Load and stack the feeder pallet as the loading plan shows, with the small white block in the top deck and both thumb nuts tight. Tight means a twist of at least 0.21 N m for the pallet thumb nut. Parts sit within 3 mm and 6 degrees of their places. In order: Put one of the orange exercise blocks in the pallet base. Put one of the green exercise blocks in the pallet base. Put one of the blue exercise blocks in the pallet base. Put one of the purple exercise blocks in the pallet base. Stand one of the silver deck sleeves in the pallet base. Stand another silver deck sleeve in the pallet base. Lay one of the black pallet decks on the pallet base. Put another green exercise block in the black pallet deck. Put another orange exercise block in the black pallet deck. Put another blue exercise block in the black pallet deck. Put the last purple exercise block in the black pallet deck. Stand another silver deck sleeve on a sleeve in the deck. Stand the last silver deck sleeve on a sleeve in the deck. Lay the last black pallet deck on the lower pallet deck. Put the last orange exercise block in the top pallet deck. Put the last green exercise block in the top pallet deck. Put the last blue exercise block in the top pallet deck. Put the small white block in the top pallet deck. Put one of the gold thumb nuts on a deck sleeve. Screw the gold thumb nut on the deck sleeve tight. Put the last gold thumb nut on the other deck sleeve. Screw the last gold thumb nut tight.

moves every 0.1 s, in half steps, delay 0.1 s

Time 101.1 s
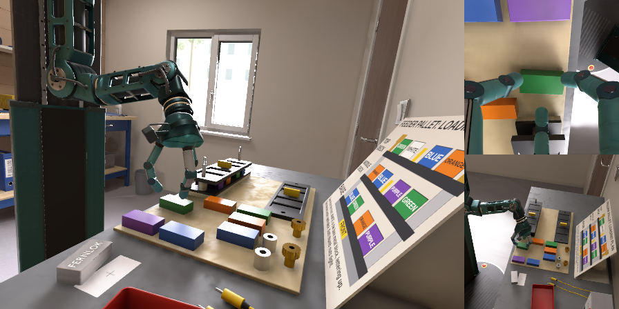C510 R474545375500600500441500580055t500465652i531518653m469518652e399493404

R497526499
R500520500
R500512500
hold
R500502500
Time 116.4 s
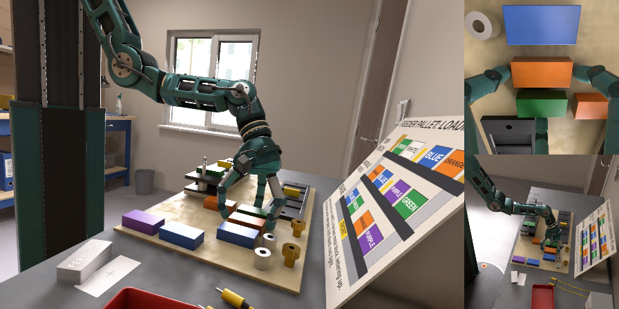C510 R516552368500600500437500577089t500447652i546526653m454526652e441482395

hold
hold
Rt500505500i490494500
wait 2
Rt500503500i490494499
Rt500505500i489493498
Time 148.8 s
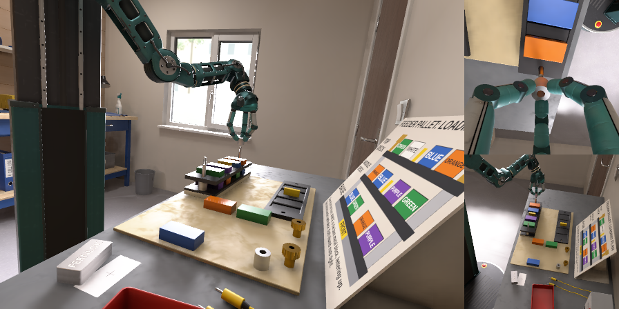C510 R510522465500600500425500566018t500483652i515508652m485509652e444473437

R499508498
R499508498
R500508500
R500508500
R500508500
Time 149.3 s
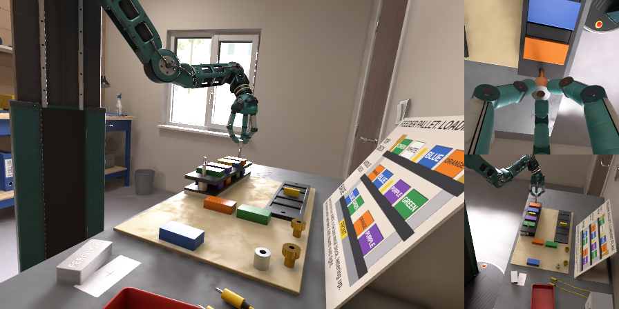C510 R510525464500600500425500566018t500483652i515508652m485509652e444473436

R500508500m509493495
Ri491494495m509493495
Rm509493495
Rm509493495
Rm509493495
R500506500m509493495
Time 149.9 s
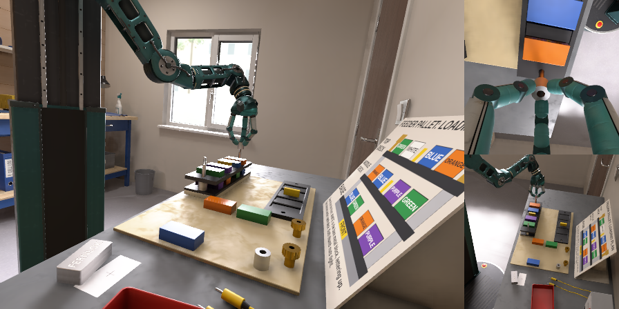C510 R510526464500600500425500566018t500483652i515508652m485509652e444474436

R500520500m509493495
R499532498m509493495
R499542498m509493495
R500542500m509493495
R500532500m509493495
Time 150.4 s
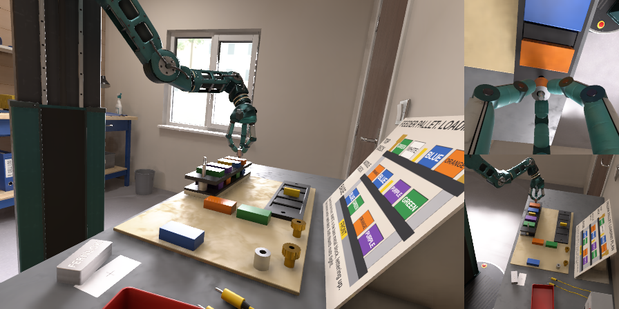C510 R510534464500600500425500566018t500483652i514508652m485509652e444474436

R500518500m509493495
R500508500m509493495
Rm509493495
Rm509493495
Rm509493495
Rt500504498i495497498m505496498
R500498500t500499500i499500500m501500500
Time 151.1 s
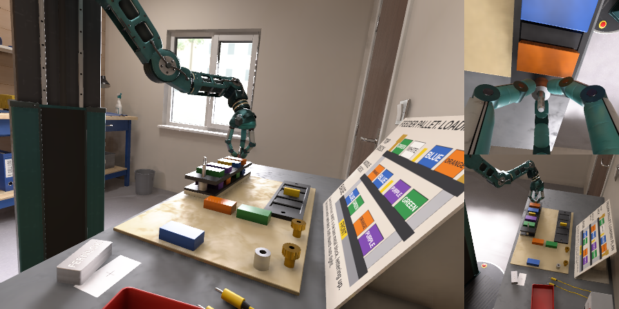C510 R510537464500600500425500566018t500483652i515508652m485509652e444473436

R500496500i501500500m499500500
Rt500498500i501501500m499501500
R499498498t500498500i502501500m498501500
R499498498t500497500i502501500m498501500
Rt500496500i505503500m496502500
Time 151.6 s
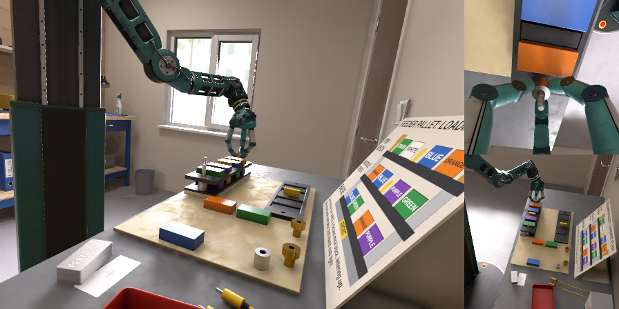C510 R510537464500600500425500566023t500480652i516509652m483510652e444474436

Rt500496500m496502500
hold
R500496500i502501500
R501478502t500499500
R501456502
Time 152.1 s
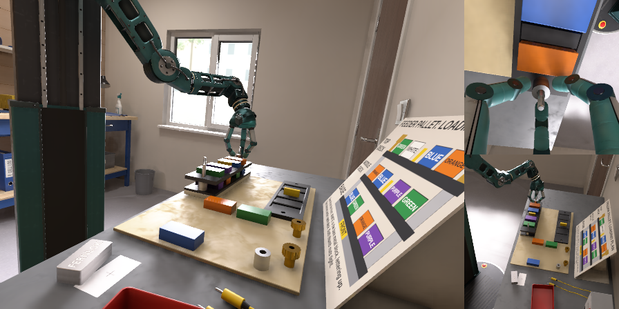C510 R510536464500600500425500566033t500475652i521512652m479512652e444474436

R499446496
R500450487
R501464461
R502478434
R504490409
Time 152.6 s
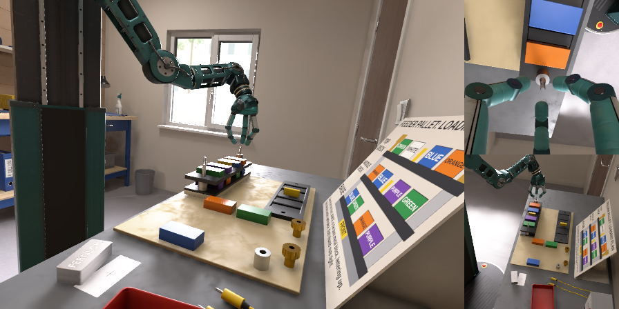C510 R510524461501600500425500566034t500475652i522512652m478513652e443475434

R505498394
R505504390
R505508390
R504512392
R504514390
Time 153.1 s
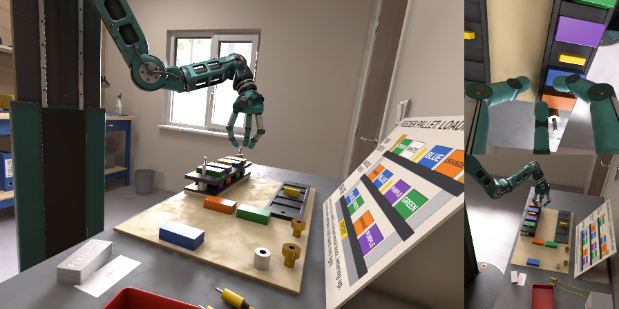C510 R512524433500600500425500566034t500475652i522512652m478513652e439482420

R504516392
R506516392
R506518392
R506518392500498500500
R505520394
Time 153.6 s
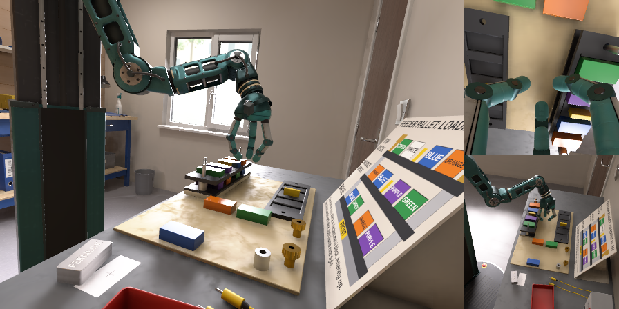C510 R514528403500600500425500566034t500475652i522513652m478513652e436485408

R504520392
R505520394
R505520394
R506522392
R506522392
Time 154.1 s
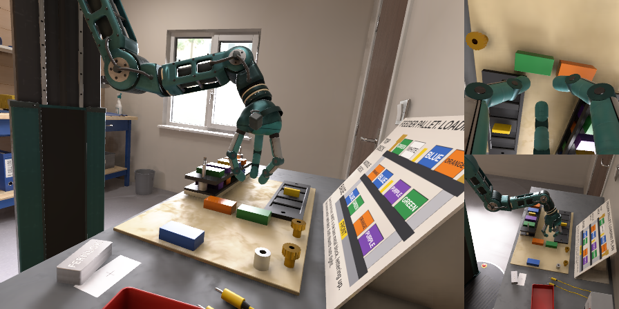C510 R515534374500600501424499565034t500475652i522513652m478513652e437484397

R505522394
R505522394
R504522397
R504520405
R505518424
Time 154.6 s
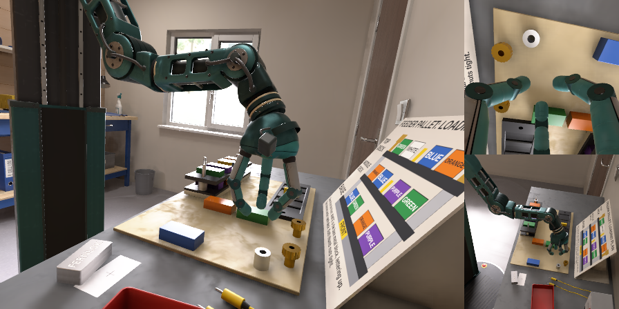C510 R517540345500600501424499565034t500475652i522513652m478513652e444478384

R503512444
R500506470
R499502492
R500500500
hold
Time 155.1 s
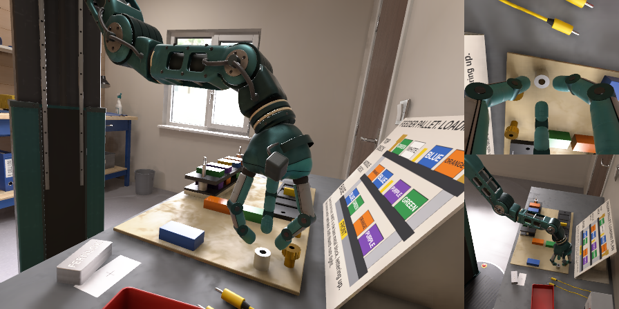C510 R518543332500600501424500565034t500475652i522513652m478513652e448473376

Rt500501500i499499500m501499500
R500512500t500502500i497498499m503498499
R501526502t500501500i499499500m501499500
R503528501t500502500i497498499m503498499
R500526500t500500501i501500500m499500500
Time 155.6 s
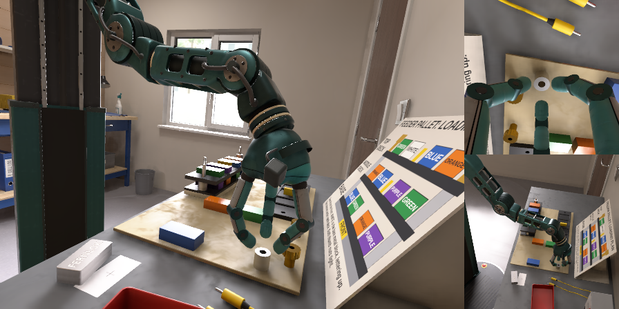C510 R518546332500600500424500565030t500476652i520511652m480512652e449472376

R500518500
R500512500
R500508500
hold
hold
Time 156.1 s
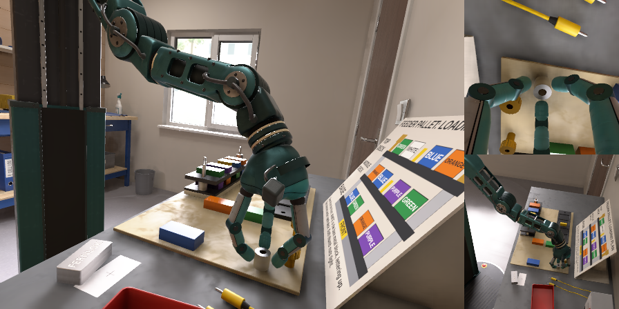C510 R518551332500600500424500565031t500476653i520512652m479512652e451471375

hold
R500500500500504500500t500506499i497498500m504498500
R500500500500506500500i492495500m508495500
Rt500506500
Rt500504500i496498500m504498500
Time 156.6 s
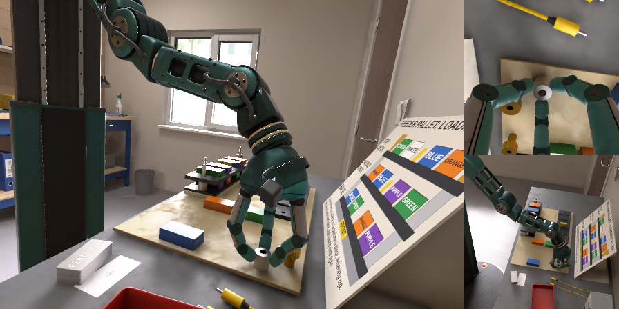C510 R518551332500600500426500567022t500481652i517510652m484510652e451471375

Rt500501499m502499499
Rt500504497i494497496m506497496
Rt500507496i490494494m510494494
R500498500t500509496i489494494m511494494
R500488500m510494495
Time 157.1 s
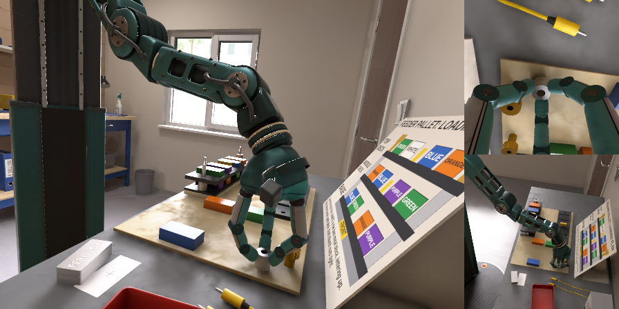C510 R518551332500600500426500567018t500482652i515509652m485509652e451471375

R497476503i491494495m509494495
R488468521498498501500
R480466545500496500500
R470464566500494500500
R465462576500492500500
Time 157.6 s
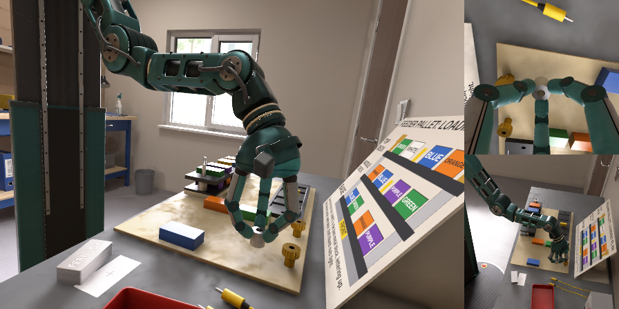C510 R515544339500600500425500566018t500482652i515509652m485508652e445477380

R460462584501490502500
R459462589501490502500
R458462591501492502500
R457464594503492501500
R457464594503490501500
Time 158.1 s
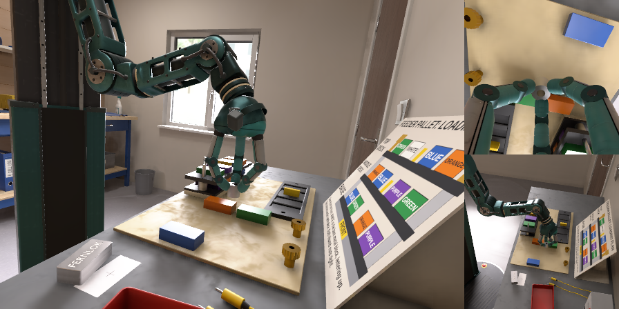C510 R504533362501600499419501559018t500482652i515509652m485508652e429487393

R457466594501490502500
R457470594501492502500
R458472591503492501500
R462476586503492501500
R467482580501492502500
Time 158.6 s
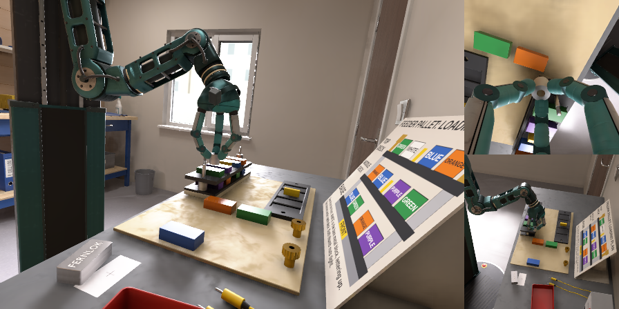C510 R492524387501600500415501552018t500482652i515509652m485508652e416491402

R472492565501494502500i491494496m509494496
R479498550501496502500i491494496m508494496
R489500527i491494496m508494496
Ri491493495m509493495
R500500500503498501500i491493495m509493495
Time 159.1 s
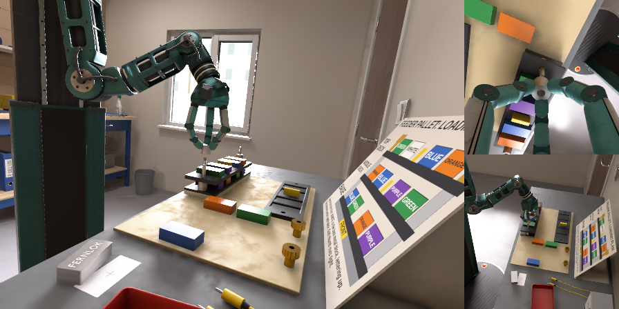C510 R486522400500600499413501549018t500482652i515509652m485509652e410492404

Ri491493495m509493496
Ri491493495m508493495
Ri491493495m508493495
R498504501i491493495m508493495
R498508501i491493495m508493496
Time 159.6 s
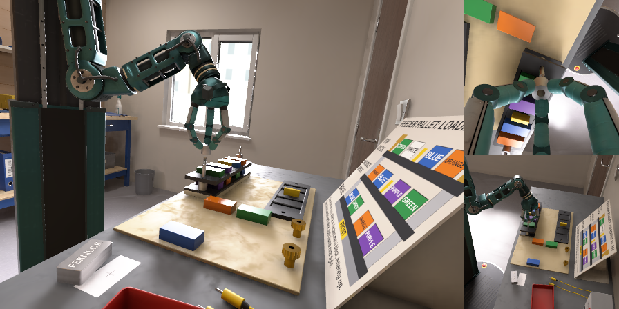C510 R486522400500600500412500548018t500482652i515509652m485508652e411492404

R498510501i491493495m508493496
R500508500i491493495m508493496
R500508500i492493495m508493495
R500508500i492493495m508493495
R500508500i492493495m508493495
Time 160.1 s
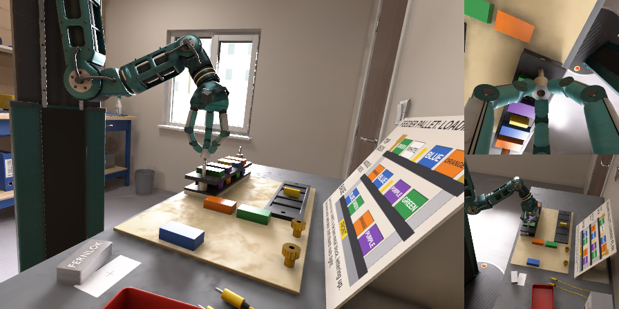C510 R485525400500600500412500548018t500482652i515509652m485508652e409492404

R500508500i492493495m508493495
Ri492493495m508493495
R500502500i492493495m508493495
Ri492493495m508493495
Ri492493496m508493496
R500502500i492493496m508493496
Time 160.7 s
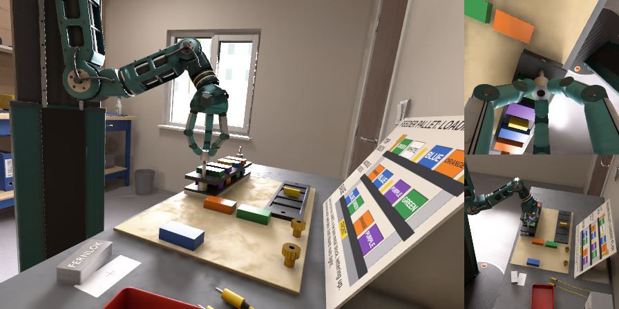C510 R485526400500600500412500548018t500482652i515509652m485508652e409492404

R500512500i492493496m508493496
R500526500i492492495m508492495
R500538500i492492495m508492495
R498544501i492492495m508492495
R498538501i492492495m508492495
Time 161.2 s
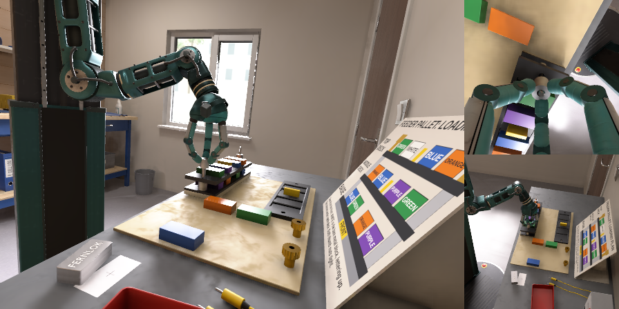C510 R485533400499600500412499548018t500482652i515509652m485508652e407492404

R500526500i492492495m508492495
R500512500i492492495m508492495
R500504500i492492495m507492495
Ri492492495m507492495
Ri492492495m507492495
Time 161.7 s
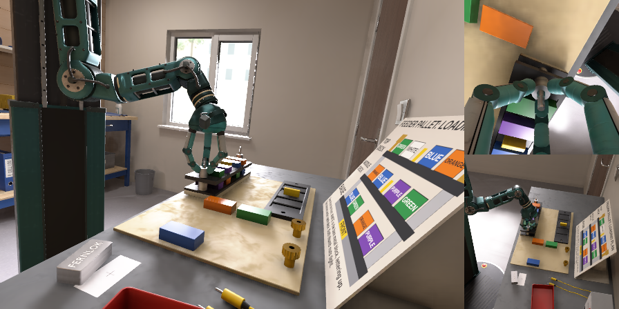C510 R485538400500600500412500548018t500482652i515509652m485508652e406493404

Rt500506497i494494497m506494497
R500498500t500502499i498498499m502498499
Rt500499500i501500500m499500500
R500496500t500499500i501501500m499501500
Rt500498500i502501500m499501500
Rt500498500m498501500
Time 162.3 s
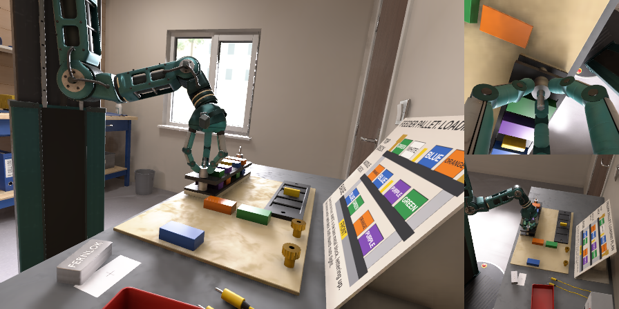C510 R485537400500600500412500548021t500481652i516509652m484509652e406493404

Rt500495500i504503500m496503500
Rm495503500
Ri504502500
R500494500
R500474500500504500500m497502501
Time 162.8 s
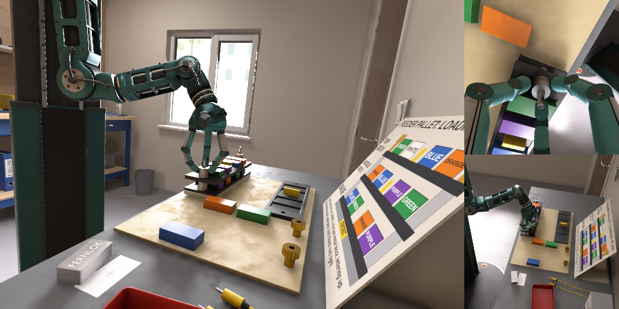C510 R485537400500600500412500548031t500475652i520512652m480511652e406493404

R500454500500506500500
R504446501500508500500m499500500
R513448502500510500500
R543456506500512500500
R572468512500514500500
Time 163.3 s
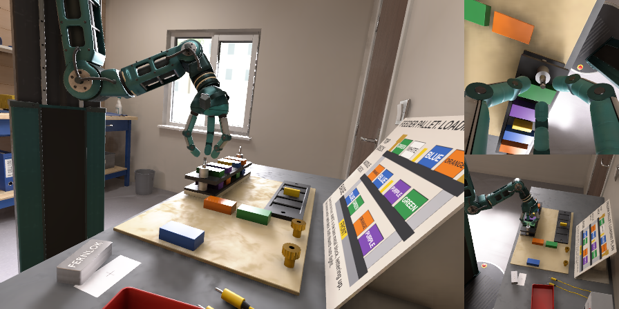C510 R487526401500600500415500553034t500475652i522512652m478513652e410492404

R593476518499516503500
R604482518498516501500
R609488519500516500500
R607490519500516500500
R606492518499514498500
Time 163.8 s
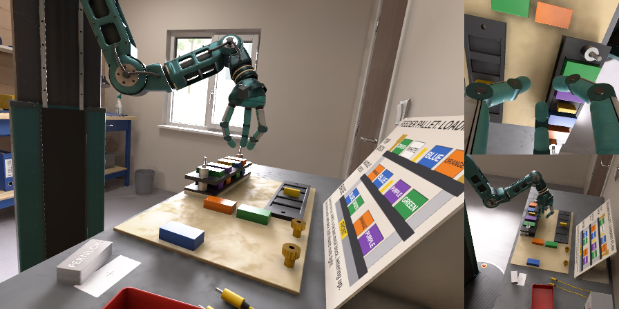C510 R511520405499600500424500565034t500475652i522512652m478513652e437485408

R606494518499514498500
R602496517501514497500
R595496517501512497500
R579498514499510498500
R559498511499510498500
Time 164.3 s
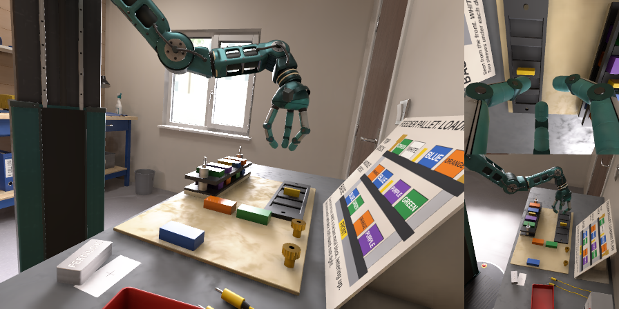C510 R539518410499600500433499574034t500475652i522512652m478513652e463465413

R534498505
hold
hold
hold
hold
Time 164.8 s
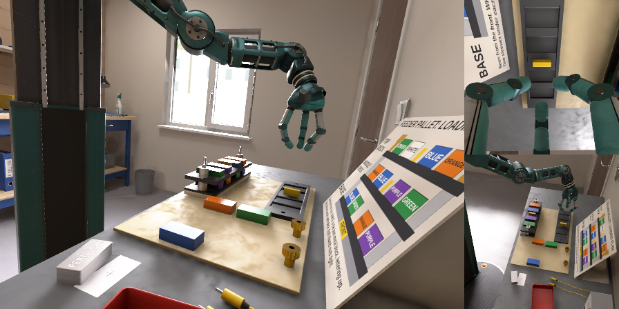C510 R548518412499600500437500577034t500475652i522512652m478513652e472454415

hold
R498502501
R498502501
hold
hold
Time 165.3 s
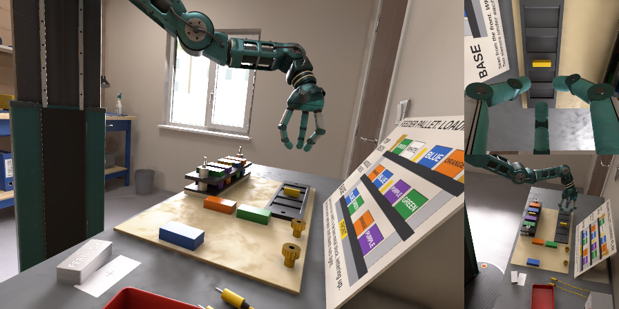C510 R547518412500600500437500577034t500475652i522512652m478513652e471455415

hold
R500506500e500508500
R500520500e500520500
R500534500e500534500
R500546500e500540500
R500554500e500540500
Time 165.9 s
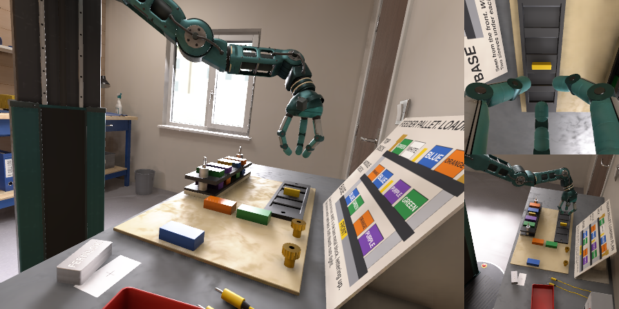C510 R547524412500600500437500577034t500475652i522512652m478513652e471459415

R500546500e500540500
R500542500e500540500
R500538500e500540500
R500540500e500540500
R500540500e500542500
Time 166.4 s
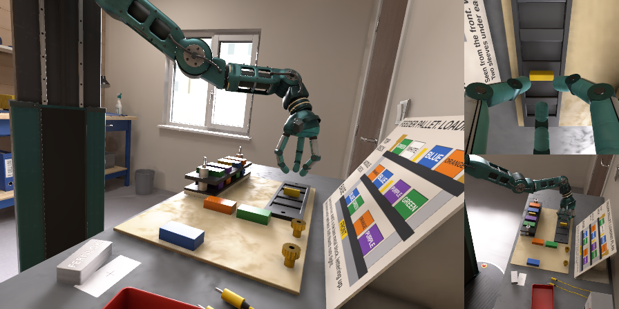C510 R547536412500600500437500577034t500475652i522512652m478513652e471470415

R500536500e500544500
R500526500e497544499
R500512500
hold
hold
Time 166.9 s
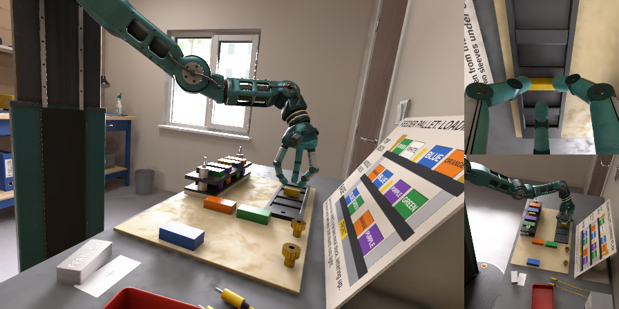C510 R547543412500600500437500577034t500475652i522512652m478513652e471480415

hold
hold
R499514498
R499526498
R500530500
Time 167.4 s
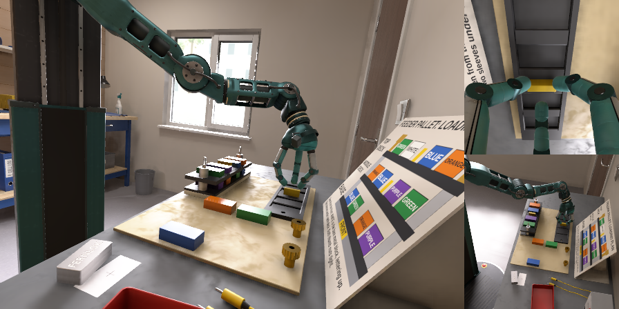C510 R547545412500600500437500577034t500475652i522512652m478513652e471479415

R500526500
R500518500
R500512500
hold
hold
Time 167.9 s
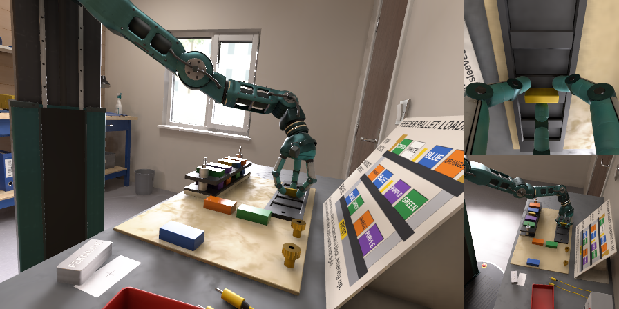C510 R547550412499600500437500577034t500475652i522512652m478513652e473477415

hold
hold
R500502500t500504500i496498500m504498500
hold
R500502500i496498500
Rt500504500i496498500m504498500
